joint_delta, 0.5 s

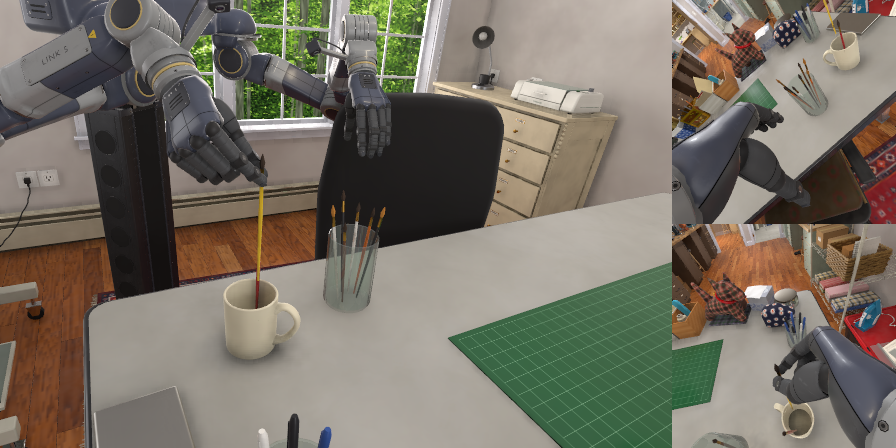R joints 93 84 -61 112 61 -79 99, 472 -450 290, 63 29 -72, 34 -94 -8, 0, tips 15 38 124, 16 56 125, 6 44 70, -10 40 62, -22 40 56. L joints 10 76 -49 86 66 -90 6, 498 -52 236, -1 -3 -100, -55 84 -2, 96, tips 15 12 123, 21 -106 124, 4 -106 125, -13 -107 122, -28 -104 102. Torso joints 530. Camera 696 -901 478, -23 87 -45, 95 30 9

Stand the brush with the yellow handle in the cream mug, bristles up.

R516482488508485507497500t500502499i500499499m500500500r500500500l500500500 L500501500500500499500500 T499
